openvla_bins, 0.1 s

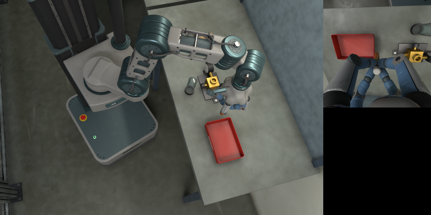R 246 -12 1014, -4 41 91, 51 -77 37, 11, tips 0 -15 156, 15 0 155, 0 15 155, -15 0 155. Base. Camera 1079, 5 -36 -93

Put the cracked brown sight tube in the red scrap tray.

130 147 124 114 131 126 0 128 128 128 128 128 128 128 128 128 128 128 128 128 128 128
